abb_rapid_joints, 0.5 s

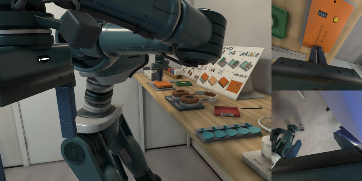R joints 88 18 73 113 85 107 48, 164 -571 1075, 0 0 -100, 0 -100 0, 110. L joints 71 119 -105 75 108 -63 -108, 80 727 895, 0 0 -100, -85 -52 0, 5. Torso joints 421. Base. Camera 340 -756 1200, -28 93 -24, 96 28 -4
T_ROB_R: MoveAbsJ [87.9,18.2,72.7,112.9,84.7,107.3,48.4], vmax, fine, tool0;
T_ROB_R: g_MoveTo 110.0;
T_ROB_L: MoveAbsJ [71.0,119.2,-104.9,75.3,108.5,-62.8,-108.1], vmax, fine, tool0;
T_ROB_L: g_MoveTo 5.4;
Set_torso [421.5];
Set_base [0.0,0.0,0.0];

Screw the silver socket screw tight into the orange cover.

T_ROB_L: g_MoveTo 12.5;
